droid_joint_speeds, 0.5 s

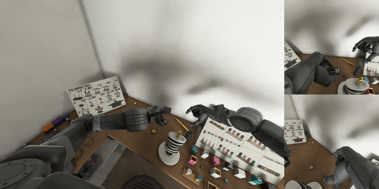R joints 53 62 -60 117 70 -47 52, 443 -156 1044, -9 52 -85, 98 18 0, 43, tips 15 7 125, 15 86 125, 7 44 74, -10 40 66, -22 39 59. L joints 47 27 -60 136 22 -96 100, 369 -6 1066, 10 -52 -85, -98 -19 0, 14, tips 16 -26 124, 15 -66 125, 6 -46 62, -10 -43 56, -22 -42 51. Torso joints 396. Base. Head 15 42. Camera 73 21 1496, 72 20 -66, 26 -97 0

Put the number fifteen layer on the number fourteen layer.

[0.00, 0.00, 0.00, 0.00, -0.01, -0.01, 0.01, 0.55, 0.000, 0.000, 0.000, 0.000, 0.000, 0.000, 0.000, 0.000, 0.000, 0.000, 0.000, 0.000, 0.000, 0.000, 0.000, 0.11, -0.32, -0.06, -0.01, -0.04, -0.33, 0.10, 1.00, -0.002, 0.018, 0.006, -0.004, -0.017, 0.008, 0.000, 0.000, 0.000, 0.000, 0.000, 0.000, 0.000, 0.000, 0.000, 0.000, 0.000, 0.000, 0.000, 0.00, 0.00]
